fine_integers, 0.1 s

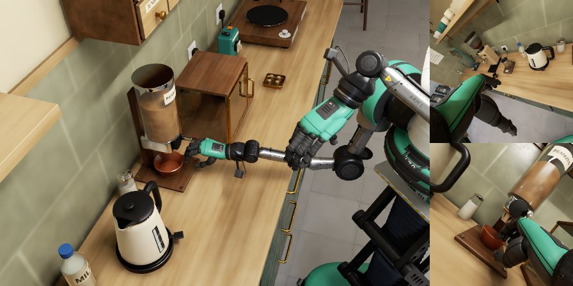R 547 -511 64, 56 -42 -71, 61 -38 70, 29, tips 15 25 124, 21 69 125, 5 69 125, -12 69 121, -28 71 109. L 431 -22 507, 0 0 -100, -100 0 0, 96, tips 15 12 123, 21 -106 124, 4 -106 125, -13 -107 122, -28 -104 102. Camera 876 498 1181, -28 -66 -70, -90 43 -5
54699,-51058,6423,21201,11361,4066,2897,1481,2474,12392,2077,6854,12536,456,6888,12545,-1228,6923,12114,-2765,7101,10923,43069,-2212,50705,-22205,22215,32,9600,1502,1195,12310,2112,-10563,12425,396,-10616,12531,-1257,-10692,12153,-2815,-10436,10223

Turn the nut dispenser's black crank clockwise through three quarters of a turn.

51413,-48923,8046,19901,10766,3533,2892,1478,2482,12393,2075,6859,12534,356,6889,12545,-1229,6998,12117,-2762,7174,10927,42999,-2172,50722,-22204,22210,9,9600,1502,1195,12310,2112,-10563,12425,396,-10616,12531,-1257,-10692,12153,-2815,-10436,10223
